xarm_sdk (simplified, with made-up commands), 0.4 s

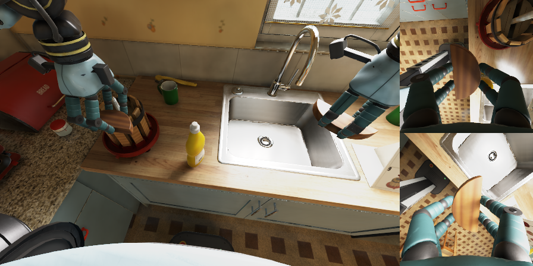R 368 -243 1250, 6 -5 -100, 74 -67 8, 41, tips 19 -28 130, 19 29 131, -19 29 131, -19 -28 131. L 336 239 1225, -8 1 -100, 99 -7 -8, 40, tips 19 28 131, 19 -29 131, -19 -28 131, -19 29 131. Base. Head 7 53. Camera 126 11 1488, 59 7 -80, 12 -99 0
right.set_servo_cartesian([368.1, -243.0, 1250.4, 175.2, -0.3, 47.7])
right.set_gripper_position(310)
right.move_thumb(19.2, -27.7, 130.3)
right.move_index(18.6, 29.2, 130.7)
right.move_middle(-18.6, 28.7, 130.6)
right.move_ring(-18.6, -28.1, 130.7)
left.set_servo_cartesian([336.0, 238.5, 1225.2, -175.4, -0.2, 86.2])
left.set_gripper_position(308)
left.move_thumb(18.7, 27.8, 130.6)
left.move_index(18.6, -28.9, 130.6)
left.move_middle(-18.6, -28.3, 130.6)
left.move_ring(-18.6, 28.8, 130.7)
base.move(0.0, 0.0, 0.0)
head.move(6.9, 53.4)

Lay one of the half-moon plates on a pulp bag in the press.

right.set_servo_cartesian([368.1, -243.0, 1250.5, 175.3, -0.3, 47.7])
right.set_gripper_position(197)
right.move_thumb(18.4, -5.0, 122.7)
right.move_index(18.6, -8.1, 114.1)
right.move_middle(-18.6, -8.9, 112.9)
right.move_ring(-18.6, 8.7, 114.8)
left.set_servo_cartesian([336.1, 238.4, 1225.3, -175.3, -0.3, 86.2])
left.set_gripper_position(195)
left.move_thumb(18.3, 5.2, 124.1)
left.move_index(19.6, 9.6, 112.9)
left.move_middle(-17.6, 8.4, 113.8)
left.move_ring(-17.6, -8.5, 114.7)
base.move(5.0, 85.2, 0.7)
